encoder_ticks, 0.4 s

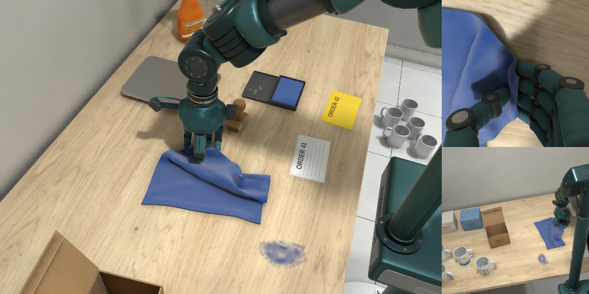R joints -93 42 94 0 44 77, -10 612 819, -1 0 -100, 96 27 -1, 8, tips 0 -16 144, 35 11 146, 12 12 147, -12 9 147, -35 9 147. Camera -575 388 1510, 63 20 -75, 35 -94 4
994,2529,3114,2043,2549,2924,8,0,-16,144,35,11,146,12,12,147,-12,9,147,-35,9,147

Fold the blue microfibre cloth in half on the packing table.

991,2531,3117,2047,2545,2926,0,0,-12,145,35,3,147,12,4,147,-12,1,147,-35,1,147
